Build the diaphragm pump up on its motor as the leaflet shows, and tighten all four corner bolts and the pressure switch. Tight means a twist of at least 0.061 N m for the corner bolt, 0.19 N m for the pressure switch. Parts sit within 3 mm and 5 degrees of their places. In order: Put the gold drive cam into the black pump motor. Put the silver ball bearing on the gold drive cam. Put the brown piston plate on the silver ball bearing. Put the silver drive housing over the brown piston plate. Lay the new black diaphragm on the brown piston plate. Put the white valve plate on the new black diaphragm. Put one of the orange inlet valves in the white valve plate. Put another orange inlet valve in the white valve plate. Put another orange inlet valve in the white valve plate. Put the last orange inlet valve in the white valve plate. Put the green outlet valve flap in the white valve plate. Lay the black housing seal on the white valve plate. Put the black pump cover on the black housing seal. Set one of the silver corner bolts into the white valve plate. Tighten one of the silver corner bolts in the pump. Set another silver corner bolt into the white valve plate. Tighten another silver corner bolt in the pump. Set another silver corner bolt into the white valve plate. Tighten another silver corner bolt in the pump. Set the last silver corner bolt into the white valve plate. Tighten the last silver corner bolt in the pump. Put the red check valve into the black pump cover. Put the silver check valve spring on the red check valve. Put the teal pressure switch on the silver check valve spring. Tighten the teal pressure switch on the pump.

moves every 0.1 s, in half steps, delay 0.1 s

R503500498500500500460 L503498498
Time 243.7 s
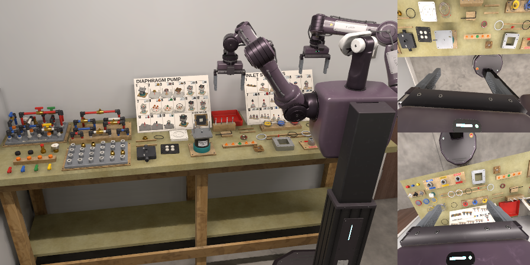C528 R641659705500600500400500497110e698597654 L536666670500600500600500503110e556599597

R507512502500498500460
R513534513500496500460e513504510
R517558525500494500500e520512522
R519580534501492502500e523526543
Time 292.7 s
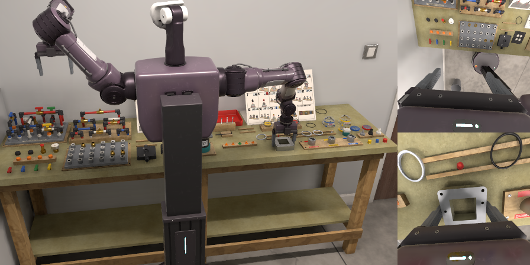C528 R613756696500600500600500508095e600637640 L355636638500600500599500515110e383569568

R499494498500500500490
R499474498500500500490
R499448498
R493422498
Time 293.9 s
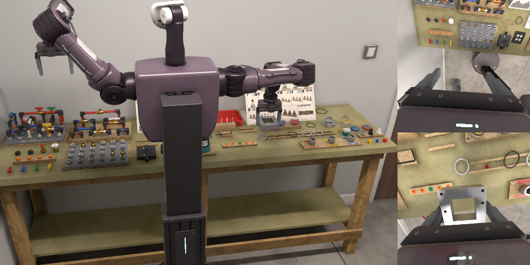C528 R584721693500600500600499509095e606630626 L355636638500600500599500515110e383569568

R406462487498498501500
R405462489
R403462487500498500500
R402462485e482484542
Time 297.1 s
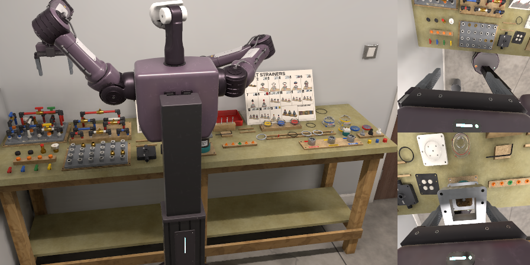C528 R506716685500600500599500515095e571616668 L354636638500600500599500515110e383569568

R501510502
R501510502
R501508502
R501508502
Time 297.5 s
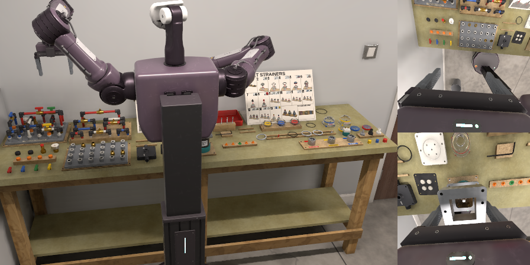C528 R506719685500600499599500515095e570617668 L354636638500600500599500515110e383569568

R501508502
R501508502
R501508502
R501508502
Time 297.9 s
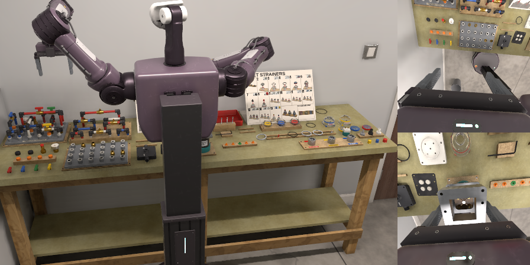C528 R506721685500600500599500515095e570619669 L354636638500600500599500515110e383569568

R501508502
R501508502
R501508502
R501508502
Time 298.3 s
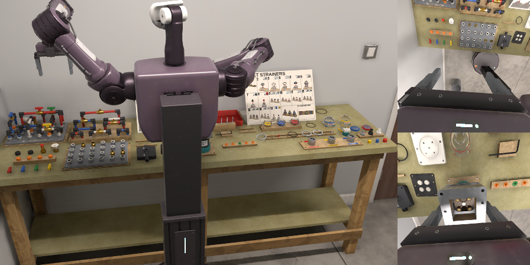C528 R506724685500600500599500515095e570620669 L354636638500600500599500515110e383569568

R501508502
R500508503
R500508503
R500508503
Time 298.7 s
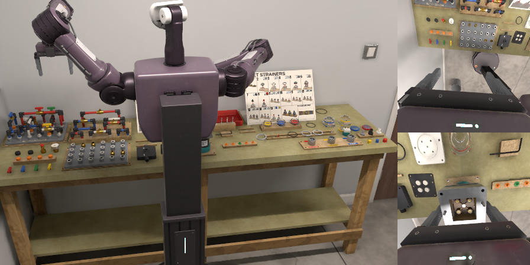C528 R506726685500600500599500515095e569621670 L354636638500600500599500515110e383569568

R500508503e492498503
R500506503
R500506503
R500508503
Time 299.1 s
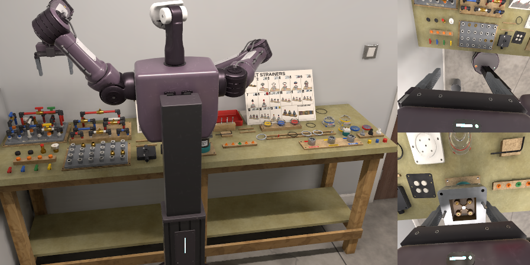C528 R506728685500600500599500515095e568621670 L354636638500600500599500515110e383569568

R500508503
R498506501
R502498499500500500500
R500498500
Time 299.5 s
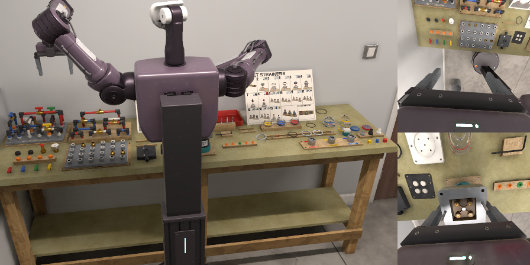C528 R506729685500600500599500515095e568622670 L354636638500600500599500515110e383569568

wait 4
R502498499
hold
hold
hold
R502498499500500500514
R502500499500500500511
hold
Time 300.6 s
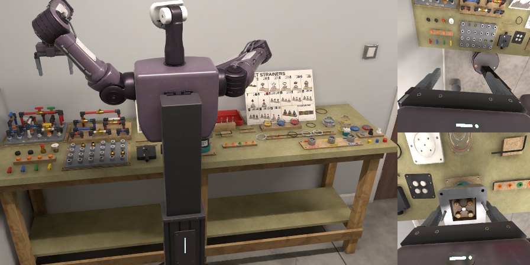C528 R506729685500600500599500515095e568622670 L354636638500600500599500515110e383569568

hold
hold
R503484498
R502464499
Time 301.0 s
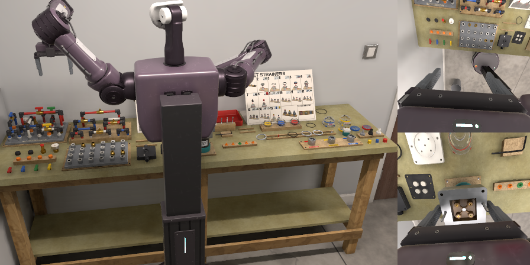C528 R506729685500600500599500515106e568622670 L354636638500600500599500515110e383569568

R498440501
R494424502501502502504
R474426503
R447442504500502500500
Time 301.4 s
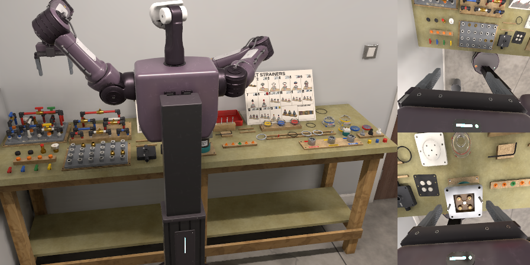C528 R504715686499600500599501514106e569615668 L354636638500600500599500515110e383569568

R424466507499504498500e425478528
R407486507499504498500
R398496506500504500500
R398502504500504500500
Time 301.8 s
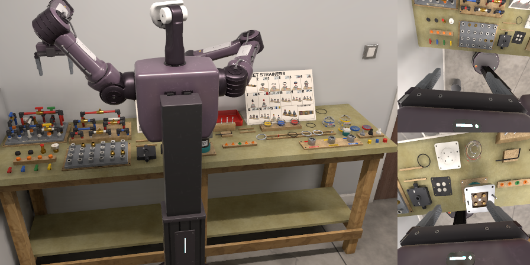C528 R486709688500600500599500512110e551613675 L354636638500600500599500515110e383569568

R410514502501504502500
R426534503501504502500
R448558502
R473582501
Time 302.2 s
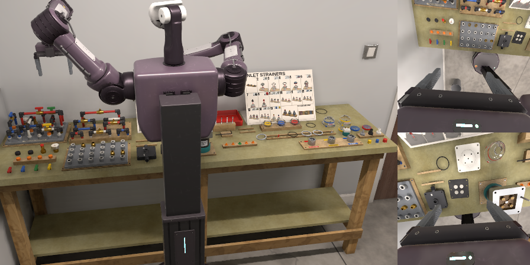C528 R467715689500600500600500508110e533619678 L354636638500600500599500515110e383569567

R492592499e467550503
R500590497e476548501
R503574498e482542499
R505552496
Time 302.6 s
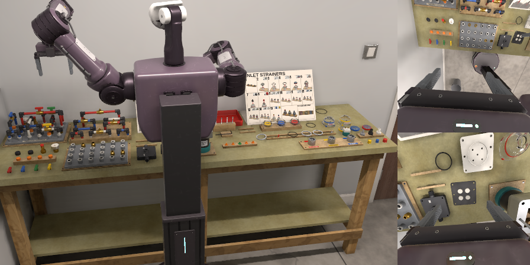C528 R464734689500600500600500509110e528629679 L354636638500600500599500515110e383569567

R503528498
R503510498
hold
hold
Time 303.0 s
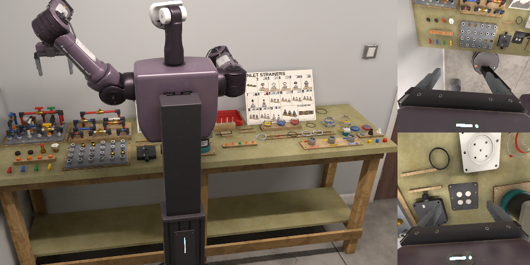C528 R464740689500600500600500509110e527631678 L354636638500600500599500515110e383569567

hold
R502498499
R503498500
R504498499
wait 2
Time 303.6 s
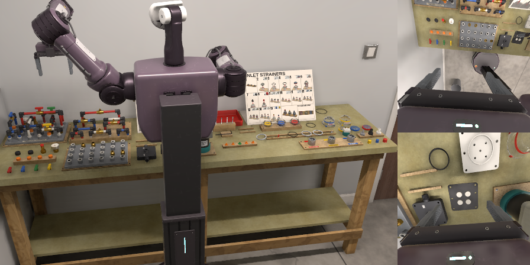C528 R465740689500600500600500509110e527631678 L354636638500600500599500515110e383569568

R502502499
R502516496
R502532493
R503544495
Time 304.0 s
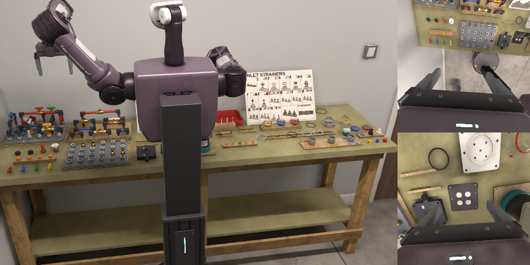C528 R465743689500600500600500509110e527634678 L354636638500600500599500515110e383569568

R502548499
R502542499
R502528499
R502512499
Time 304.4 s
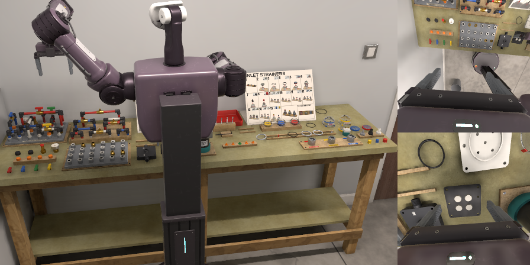C528 R465752689500600500600500509110e524640677 L354636638500600500599500515110e383569568

hold
hold
hold
R503502498
R503508498
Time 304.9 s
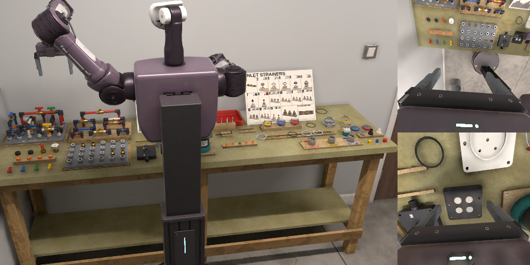C528 R465753689500600500600500509110e524640677 L354636638500600500599500515110e383569568

R503510498
R502510496
R502510496
R503508498
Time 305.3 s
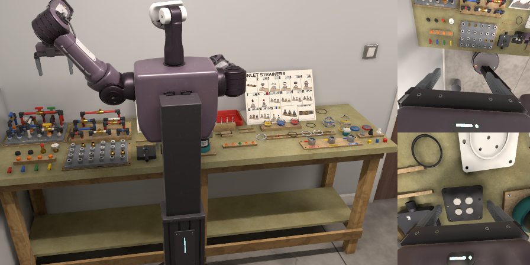C528 R465756688500600500600500508110e524642677 L354636638500600500599500515110e383569568

R503504498
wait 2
R502500499500500500460
R502500499500500500460
R502500499500500500460
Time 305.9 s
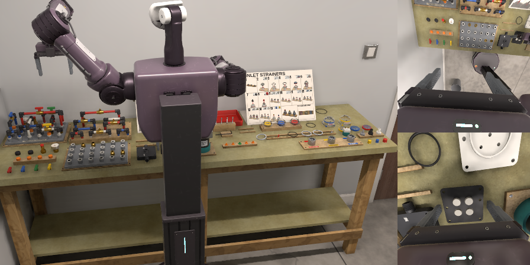C528 R465757688500600500600500509110e523642677 L354636638500600500599500515110e383569568

hold
R503500498500500500460
R503500498500500500490
R503496498500500500490
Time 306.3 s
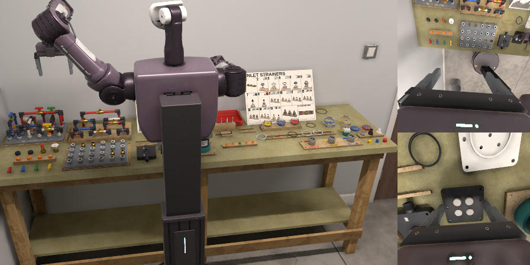C528 R465757688500600500600500509095e524642677 L354636638500600500599500515110e383569568

R502476499500500500490
R502450499
R502424499
R500406497e513444507
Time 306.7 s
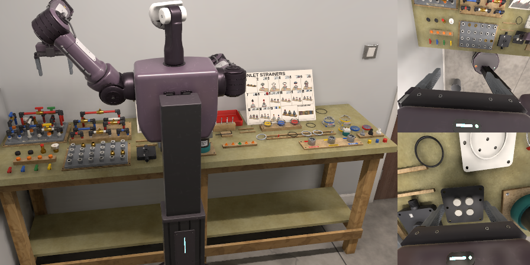C528 R465750688500600500600500509095e526636678 L354636638500600500599500515110e383569567

R503400498e515436503
R508400497
R508398497
R514400492
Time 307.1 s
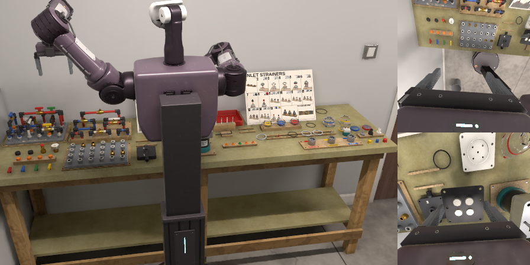C528 R465727688500600500600500509095e532623678 L354636638500600500599500515110e383569567

R536414484
R560436476499498498500
R582464471500496500500
R596486470500496500500e588484482
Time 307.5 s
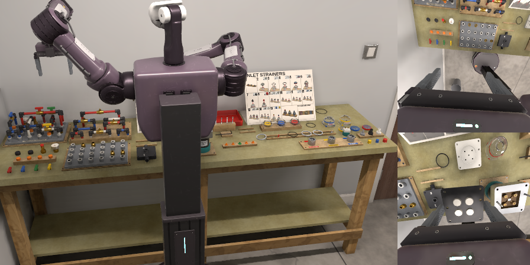C528 R474711684500600500600500510095e546614676 L354636638500600500599500515110e383569567

R603498470499496498500e588488476
R603502472499496498500
R599506480500496500500
R589514486500496500500
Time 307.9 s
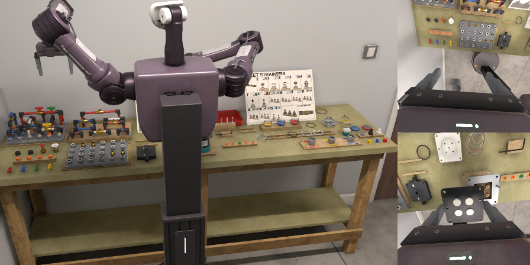C528 R497710678500600500599500513095e567613669 L354636638500600500599500515110e383569568

R559520491
R529524495
R510516497
hold
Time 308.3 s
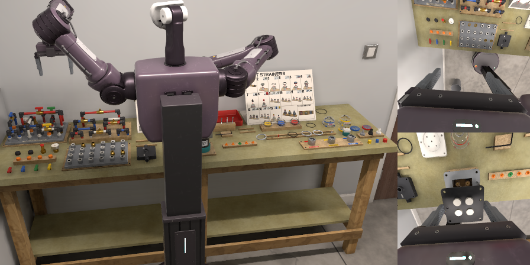C528 R508715677500600500599500514095e574616666 L354636638500600500599500515110e383569568

hold
R502498499500498500500
hold
hold
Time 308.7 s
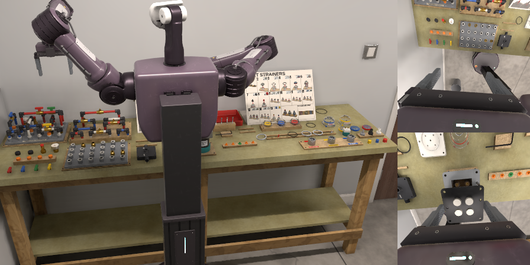C528 R507715677500600500599500515095e574616666 L354636638500600500599500515110e383569568

R500500513
R497500528
R495498532
R495498532
